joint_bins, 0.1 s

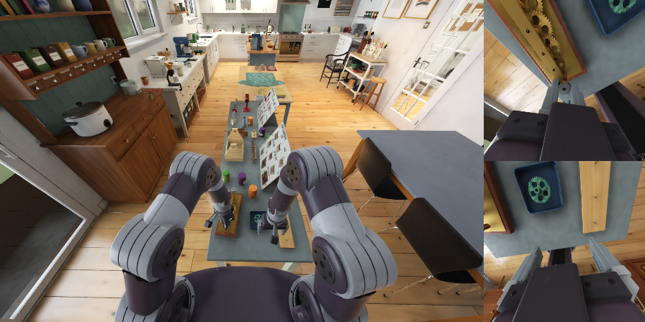R joints -12 16 40 115 1 8 11, 323 -131 134, 0 0 -100, 0 -100 0, 94. L joints -19 27 41 97 -1 15 -30, 378 82 103, 0 0 -100, -76 -65 0, 24. Torso joints 807. Base. Camera 24 0 867, 72 0 -70, 0 -100 0

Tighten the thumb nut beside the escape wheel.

128 128 128 128 128 128 128 254 128 128 128 128 127 128 85 55 128 128 128 128
